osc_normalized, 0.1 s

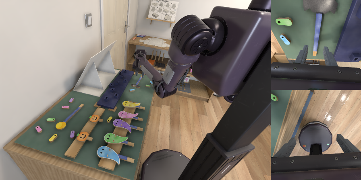R 374 -37 915, 0 0 -100, 0 -100 0, 110. L 589 145 859, 27 -21 -94, 60 80 0, 40. Base. Camera -296 553 1383, 75 -33 -57, -33 -94 11

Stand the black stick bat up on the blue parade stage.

[0.000, 0.000, 0.000, 0.000, 0.000, 0.000, -1.00, 0.002, -0.002, -0.011, 0.000, 0.000, 0.000, 0.45, 0.000, 0.000, 0.000]
